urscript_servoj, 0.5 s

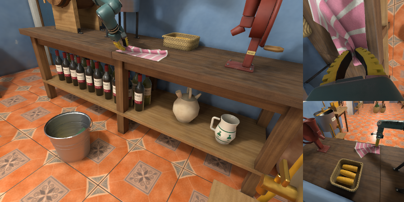R joints -7 -39 12 108 35 -95 -21, 80 93 724, -28 54 -79, 36 -70 -61, 11. Torso joints 421. Base. Camera 1064 -292 980, -73 45 -51, 49 87 7
servoj([-0.1213, -0.6791, 0.2136, 1.8846, 0.6101, -1.6663, -0.3747])
rq_move(224)
set_torso([0.421])
set_base([0.000, 0.000, 0.0000])

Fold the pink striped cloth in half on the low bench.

servoj([-0.1677, -0.7020, 0.2210, 1.9124, 0.6195, -1.6500, -0.3309])
rq_move(193)
